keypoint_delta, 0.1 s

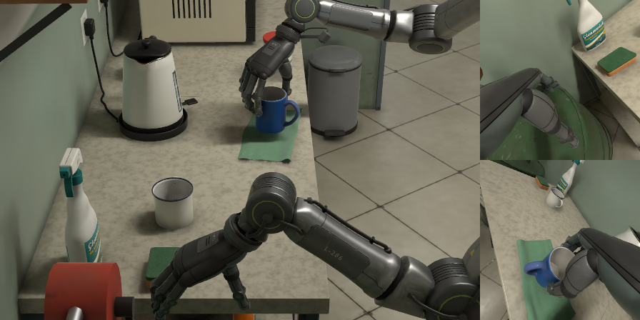R 62 939 1761, 0 100 0, -78 0 -63, 70, tips 18 11 148, 25 99 149, 5 98 149, -15 91 145, -33 94 130. L -76 919 1016, 0 100 0, 100 0 -2, 114, tips 18 13 147, 25 -124 148, 5 -124 149, -15 -125 145, -33 -123 122. Camera 1932, -1 53 85, 100 2 0

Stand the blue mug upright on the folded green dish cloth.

R501505505488499492512499511t502530496i499482498m500488498r500500500l500499500 L500500500500500500500500500
